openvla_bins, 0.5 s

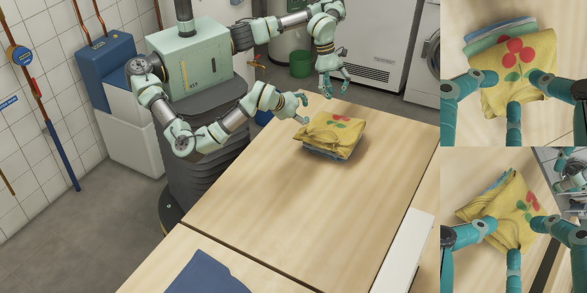R 274 -116 1483, 63 14 76, 77 -17 -61, 42, tips 0 -29 146, 25 15 147, -25 15 147. L 407 -194 1564, 28 87 40, 89 -8 -46, 40, tips 0 28 146, 24 -14 146, -24 -14 146. Base. Camera 1900, -9 -75 -65

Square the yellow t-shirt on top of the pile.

114 150 140 99 129 73 76 128 128 128 128 128 128 128 128 128 102 149 125 122 142 137 72 128 128 128 128 128 128 128 128 128 128 128 128
